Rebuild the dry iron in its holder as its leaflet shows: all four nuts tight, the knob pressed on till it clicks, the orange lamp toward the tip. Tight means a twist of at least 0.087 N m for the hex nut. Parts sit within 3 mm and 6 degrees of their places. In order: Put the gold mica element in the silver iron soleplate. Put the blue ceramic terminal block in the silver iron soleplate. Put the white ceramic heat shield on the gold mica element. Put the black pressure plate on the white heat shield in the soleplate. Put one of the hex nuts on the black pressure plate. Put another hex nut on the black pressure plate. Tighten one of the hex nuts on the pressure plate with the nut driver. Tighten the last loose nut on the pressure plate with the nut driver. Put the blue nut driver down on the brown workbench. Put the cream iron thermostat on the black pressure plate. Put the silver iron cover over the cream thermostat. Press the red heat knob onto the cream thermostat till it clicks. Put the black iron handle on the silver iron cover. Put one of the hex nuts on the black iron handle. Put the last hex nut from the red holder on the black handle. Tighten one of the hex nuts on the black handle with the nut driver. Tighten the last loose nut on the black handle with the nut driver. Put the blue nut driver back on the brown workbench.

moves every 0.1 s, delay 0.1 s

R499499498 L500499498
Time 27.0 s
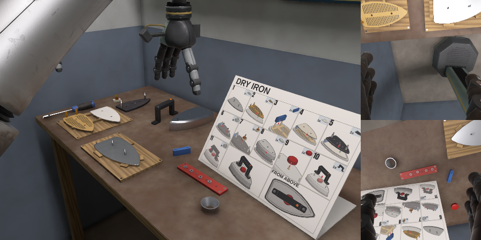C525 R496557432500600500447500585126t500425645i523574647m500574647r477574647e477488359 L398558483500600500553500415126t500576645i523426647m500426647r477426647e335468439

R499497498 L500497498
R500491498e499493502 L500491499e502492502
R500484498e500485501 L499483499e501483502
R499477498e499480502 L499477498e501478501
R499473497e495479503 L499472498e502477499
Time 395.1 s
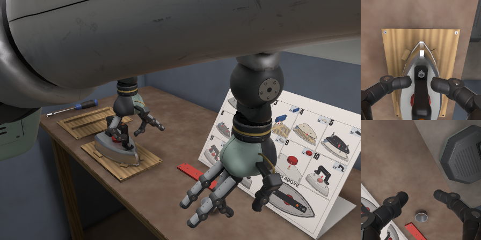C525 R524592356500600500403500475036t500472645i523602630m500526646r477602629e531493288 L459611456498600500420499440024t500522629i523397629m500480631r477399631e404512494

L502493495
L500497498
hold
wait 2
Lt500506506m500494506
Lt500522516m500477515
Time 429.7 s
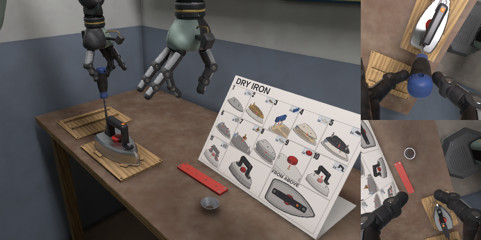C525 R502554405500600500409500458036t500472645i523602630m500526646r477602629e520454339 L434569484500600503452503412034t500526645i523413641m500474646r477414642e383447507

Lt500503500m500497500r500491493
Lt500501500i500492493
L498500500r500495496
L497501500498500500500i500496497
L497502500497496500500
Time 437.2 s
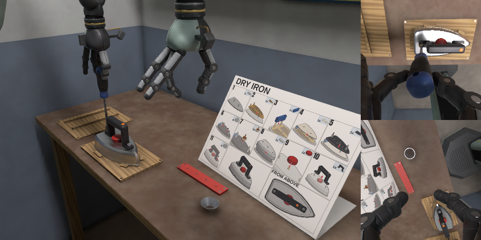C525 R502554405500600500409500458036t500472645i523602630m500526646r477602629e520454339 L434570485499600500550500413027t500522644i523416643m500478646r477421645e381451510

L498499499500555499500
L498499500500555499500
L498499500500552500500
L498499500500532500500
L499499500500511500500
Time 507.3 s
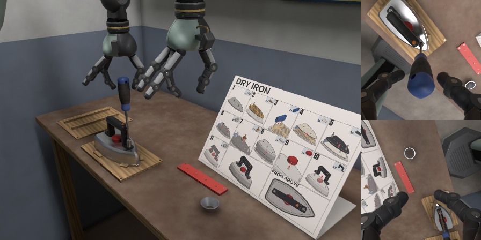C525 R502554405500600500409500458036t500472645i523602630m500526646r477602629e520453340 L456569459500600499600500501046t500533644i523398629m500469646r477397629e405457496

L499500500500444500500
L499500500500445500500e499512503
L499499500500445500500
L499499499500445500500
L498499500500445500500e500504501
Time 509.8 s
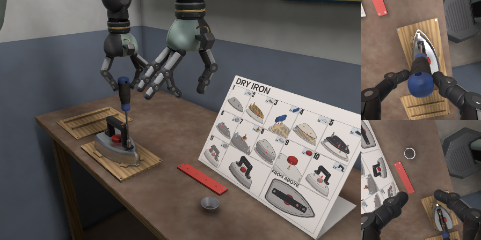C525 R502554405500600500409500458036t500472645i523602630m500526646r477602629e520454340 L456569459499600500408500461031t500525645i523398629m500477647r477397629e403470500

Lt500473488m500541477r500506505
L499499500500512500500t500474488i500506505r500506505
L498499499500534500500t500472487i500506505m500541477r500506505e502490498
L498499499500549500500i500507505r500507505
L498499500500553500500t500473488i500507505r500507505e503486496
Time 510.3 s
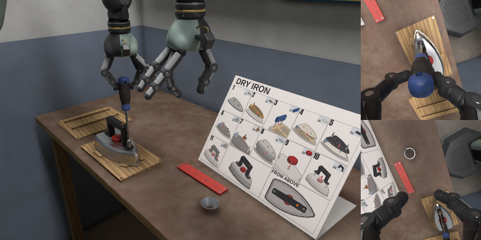C525 R502554405500600500409500458036t500472645i523602630m500526646r477602629e520454340 L456569458499600500401499484027t500523644i523404635m500479646r477404635e403468500

L498499500500553500500r500507504
L498499500500554500500i500505503r500507504e503483494
L498499500500553500500i500503502r500507504
L498499500500553500500i500503502r500507504
L498499500500553500500e504486493
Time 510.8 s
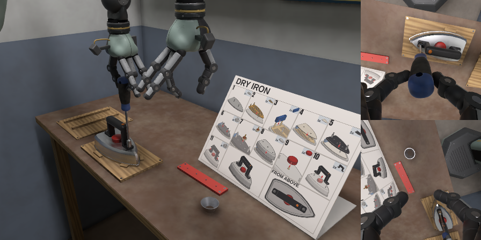C525 R502554405500600500409500458036t500472645i523602630m500526646r477602629e520454340 L456569458500600500434500575026t500523644i523413641m500479646r477415641e405460497

L498499500500554500500r500504502
L498499500500554500500i500500499r500503501
L498499500500553500500e505486490
L498500500500541500500i500501500r500502501
L499499500500520500500i500505502
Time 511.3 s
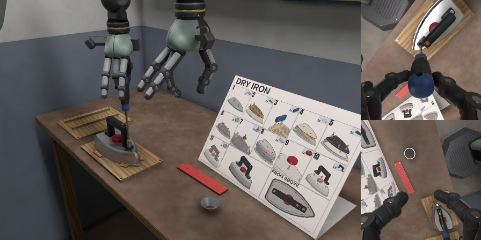C525 R502554405500600500409500458036t500472645i523602630m500526646r477602629e520454340 L456569458500600500529500596026t500523644i523415642m500479646r477421645e406452493

L498499500500505500500i500506503
hold
Li500504502
hold
L499499499500503499500
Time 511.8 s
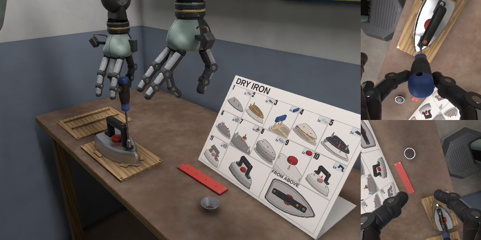C525 R502554405500600500409500458036t500472645i523602630m500526646r477602629e520454340 L456569459500600500545500589026t500523644i523420644m500479646r477422645e407451492

L499499500500519499500
L499499500500537500500e504489491
L499499500500545500500
L499499499500545500500
L498499499500546500500
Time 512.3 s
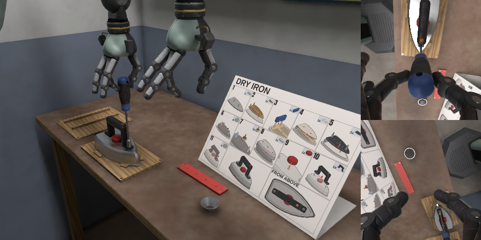C525 R502554405500600500409500458036t500472645i523602630m500526646r477602629e520454340 L456569459500600500580500560026t500523644i523422645m500479646r477422645e408447489

L498499500500547499500e502495495
L498499500500545499500
L498499501500546500500e500502501
L499499500500546500500
L499499500500542500500e500504503
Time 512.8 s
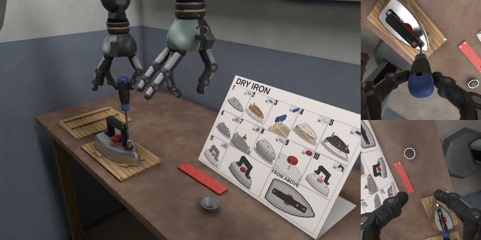C525 R502554405500600500409500458036t500472645i523602630m500526646r477602629e520454340 L456569459500600500597500477026t500523644i523422645m500479646r477422645e409444486

L498499500500527500500
L498499500500510499500
hold
hold
L499499499500521500500e502501498
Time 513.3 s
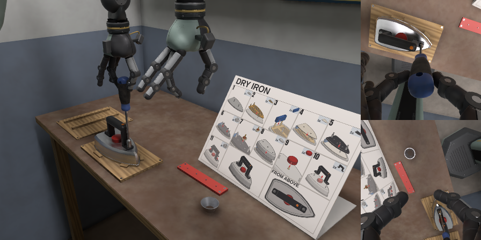C525 R502554405500600500409500458036t500472645i523602630m500526646r477602629e520454340 L456569459500600500580500440026t500523644i523422645m500479646r477422645e408445487

L499499499500543500500e501501499
L498499499500551500500
L498499499500548500500e501501499
L498499500500531500500
L498499500
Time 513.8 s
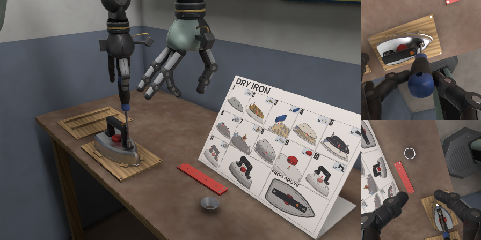C525 R502554405500600500409500458036t500472645i523602630m500526646r477602629e520454340 L456569458500600500524500403026t500523644i523422645m500479646r477422645e409444486

hold
hold
hold
hold
L498499500500514500500
L498499500500528500500e501501500
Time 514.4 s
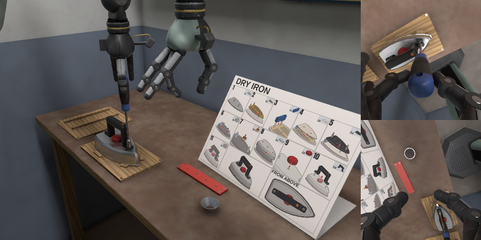C525 R502554405500600500409500458036t500472645i523602630m500526646r477602629e520454340 L456569458500600500514500401026t500523644i523422645m500479646r477422645e409444486

L498499500500532500500e499502503
L499499500499530500500
L499499500500519500500
L498499500500507500500
hold
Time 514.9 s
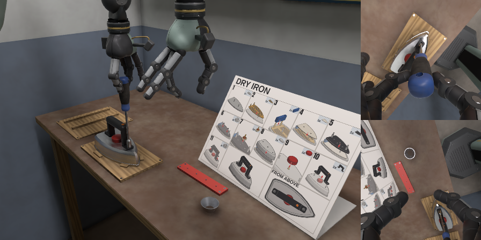C525 R502554405500600500409500458036t500472645i523602630m500526646r477602629e520454340 L456569459499600500467500406026t500523644i523422645m500479646r477422645e409444485

hold
L498499500500522499500
L499499500500541500500
L499499499500530500500
L498499499500511500500
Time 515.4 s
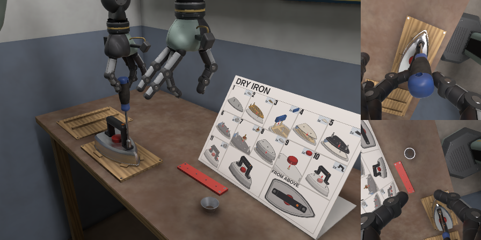C525 R501554405500600500409500458036t500472645i523602630m500526646r477602629e520454340 L456569459499600500439500421026t500523644i523422645m500479646r477422645e410441483

L498499500
hold
hold
hold
hold
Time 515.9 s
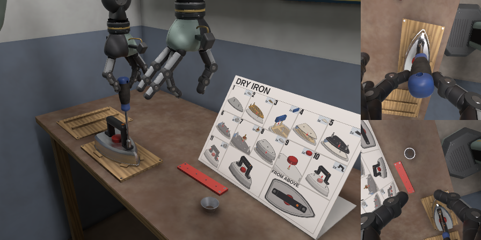C525 R502554405500600500409500458036t500472645i523602630m500526646r477602629e520454340 L456569459499600500432500427026t500523644i523422645m500479646r477422645e410441482

L498499500500491500500
L499499500500482500500
L499498500500487500500
L499496500
L498493499
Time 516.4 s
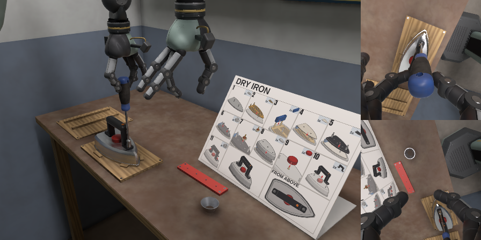C525 R502554405500600500409500458036t500472645i523602630m500526646r477602629e520454340 L456569459499600500446500416026t500523644i523422645m500479646r477422645e410442484

L498491499
L497484498
L495478496
L492480491
L490487488
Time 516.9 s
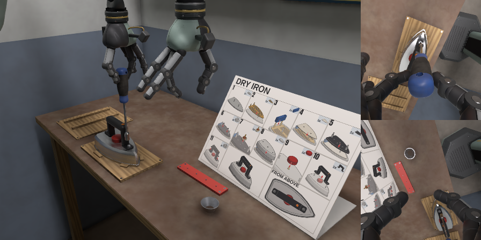C525 R502554405500600500409500458036t500472645i523602630m500526646r477602629e520454340 L455561457499600500445500416026t500523644i523422645m500479646r477422645e407437483

L494493491
L497497497
hold
hold
hold
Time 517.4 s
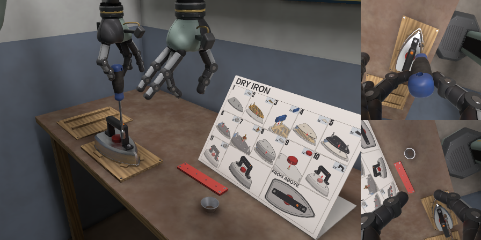C525 R502554405500600500409500458036t500472645i523602630m500526646r477602629e520454340 L453559454499600500445500416026t500523644i523422645m500479646r477422645e406434483

hold
L498487499
L496475500500499499500
L490469506500496499500
L482469513500491500500
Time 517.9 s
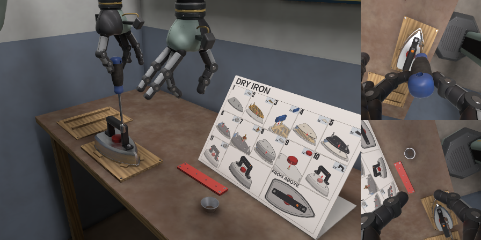C525 R502554405500600500409500458036t500472645i523602630m500526646r477602629e520454340 L453552455500600500446500416026t500523644i523422645m500479646r477422645e403431483

L475478520500475500500
L470491525499458501500e470498523
L465498532499451501500
L462499537500450500500
L458498538500451500500
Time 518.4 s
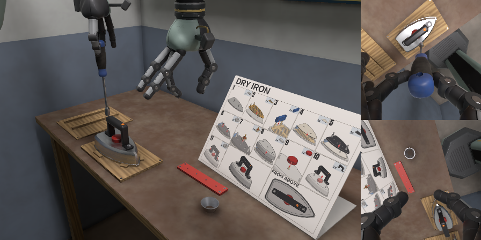C525 R502554405500600500409500458036t500472645i523602630m500526646r477602629e520454340 L438545469500600499508499400026t500523644i523422645m500479646r477422645e386426494

L455497537500451501500e449511527
L456496536501451501500e447516525
L457497536501451501500e445525525
L457498537500450500500e442527520
L457499537500450500500e442529515
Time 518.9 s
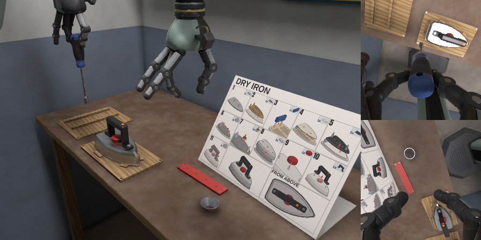C525 R501554405500600500409500458036t500472645i523602630m500526646r477602629e520454339 L415544490500600499586499448026t500523644i523422645m500479646r477422645e356434509

L458499536500451501500
L459499537501451501500
L459498537501451501500
L459497536500451501500
L458497536500451501500e461515491
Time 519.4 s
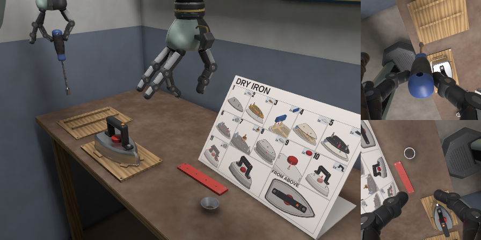C525 R501554405500600500409500458036t500472645i523602630m500526646r477602629e520454340 L393544511500600499592500539026t500523644i523422645m500479646r477422645e325447513

L457498536501451501500e464514489
L457498536501451501500e467516489
L457497536501452501500e473517490
L457496536501451501500e477510489
L459495535501451501500e484502490
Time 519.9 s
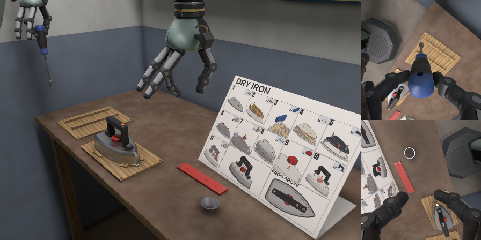C525 R501553405500600500409500458036t500472645i523602630m500526646r477602629e520454340 L370543531500600499523501597026t500523644i523422645m500480646r477422645e304457507

L461496534501452501500e489498492
L465497531500457501500e494497495
L473498524500467501500e498497498
L482499517501477501500t500472487m500540478e501498500
L492499508501489501500
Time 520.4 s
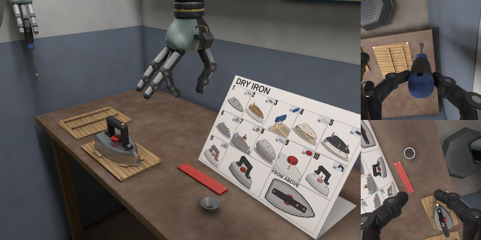C525 R501553405500600500409500458036t500472645i523602630m500526646r477602629e520454340 L352542548500600499448501586026t500523644i523422645m500480646r477422645e297458503

L498498502
hold
L500498498501500500500
hold
hold
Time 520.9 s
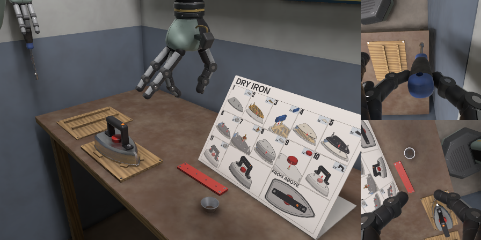C525 R501554405500600500409500458036t500472645i523602630m500526646r477602629e520454340 L350542550500600500443500582026t500523644i523422645m500479646r477422645e297458503

hold
hold
R500501499 L500500498
R500506499e501506502 L500505498e503504502
R500512498e501514501 L500511498e503511502
R500518498e500518501 L500517499e503516501
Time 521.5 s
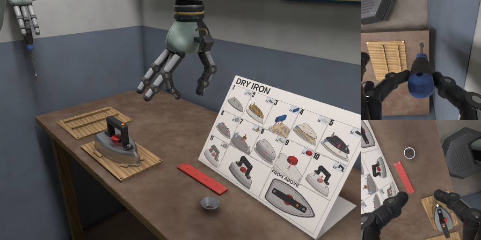C525 R501556405500600500409500458036t500472645i523602630m500526646r477602629e520455340 L351544550500600500443500582026t500523644i523422645m500479646r477422645e297459503

R500522499e500521502 L500522499e502519501
R500525499e501524503 L500525498e502522502
R500521499e501521502 L500520498e502520501
R499520498e500520502 L499519498e502519501
R499520498e500520501 L499518498e502519501
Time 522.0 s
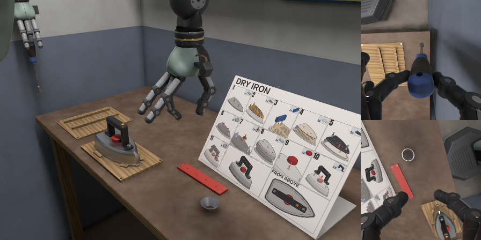C525 R501568405500600500409500458036t500472645i523602630m500526646r477602629e520466340 L351556550500600500443500582026t500523644i523422645m500479646r477422645e297470503

R500520498e500520501 L500519498e502519501
R500520499e500520502 L500519499e503519502
R500520499e500520502 L500519499e503519502
R500521499e500521502 L500520499e502520501
R500521499e500522501 L500520498e502520501
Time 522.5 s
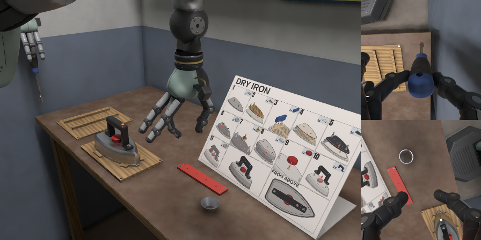C525 R501579405500600500409500458036t500472645i523602630m500526646r477602629e520478340 L351568550500600500443500582026t500523644i523422645m500479646r477422645e297481503

R500521499e500522501 L499520498e502521501
R500521498e500522501 L499520498e502521501
R499518498e500521500 L500518499e502520501
R499513499e499518500 L500513499e502517501
R500507499 Le502510501
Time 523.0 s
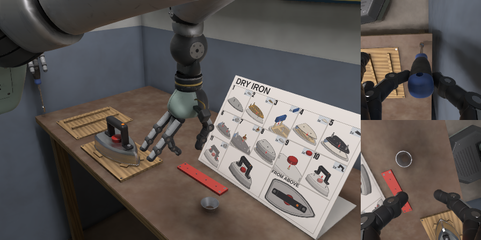C525 R501591405500600500409500458036t500472645i523602630m500526646r477602629e520490340 L351579550500600500443500582026t500523644i523422645m500479646r477422645e297494503

hold
L500499498
hold
hold
L500501499
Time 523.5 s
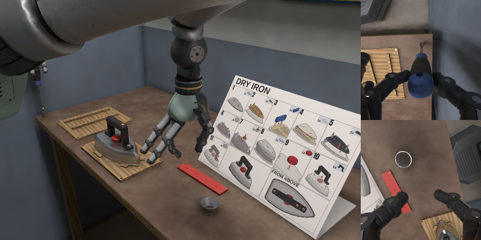C525 R501592405500600500409500458036t500472645i523602630m500526646r477602629e520492340 L351580550500600500443500582026t500523644i523422645m500479646r477422645e297496503

L500507498
L501513497
L501514496
L501510498e500508502
Le501506502
